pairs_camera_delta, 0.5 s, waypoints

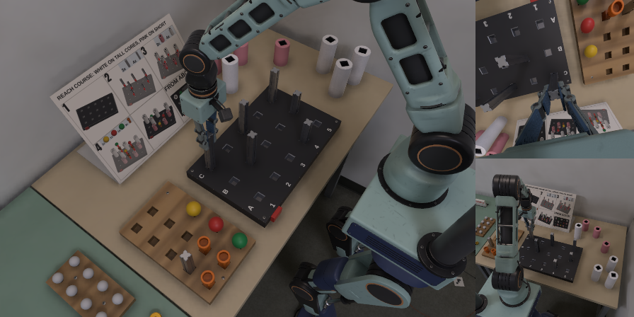R -78 -50 970, -1 56 83, -59 67 -46, 19. Camera 929, 0 -57 -82

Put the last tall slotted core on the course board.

position x=+0 y=+7 z=+11 rotation rx=-0.3 ry=+0.1 rz=-0.5 grip=-19
